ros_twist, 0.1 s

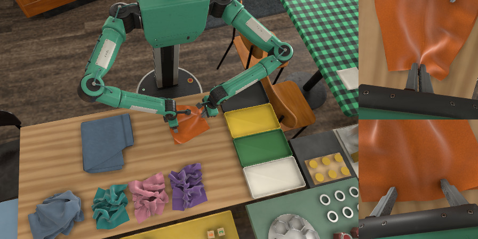R 507 -91 16, 0 14 -99, 100 -3 0, 88. L 510 77 58, 0 -26 -97, -100 1 0, 4. Base. Camera 1035 -239 1293, -39 13 -91, 25 97 3

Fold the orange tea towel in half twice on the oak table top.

right_twist: {linear: {x: -0.002, y: -0.004, z: 0.002}, angular: {x: 0.00, y: 0.00, z: 0.00}}
right_gripper: {position: 0.088}
left_twist: {linear: {x: 0.000, y: 0.000, z: 0.000}, angular: {x: 0.00, y: 0.00, z: 0.00}}
left_gripper: {position: 0.004}
cmd_vel: {linear: {x: 0.000, y: 0.000}, angular: {z: 0.00}}
